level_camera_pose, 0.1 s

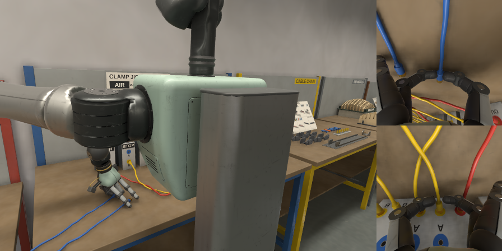R -81 488 1177, -10 99 14, -81 0 -59, 12, tips 0 -16 129, 23 102 130, 0 14 131, -23 102 130. L -287 527 813, 17 96 21, -88 5 46, 7, tips 0 15 128, 23 -101 130, 0 -10 130, -23 -102 130. Base. Camera 527, 1 25 97, 100 -4 0
R480622544490599514419500441012t500500500i500500500m500500500r500500500 L428632453517596521412505546007t500500500i500500500m500500500r500500500 B500500500

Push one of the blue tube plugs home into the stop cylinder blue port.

R479623545490599514419500441007t500505500i500501500m500496500r500501499 L428632453517596521412505546000t500485491m500524482r500498499
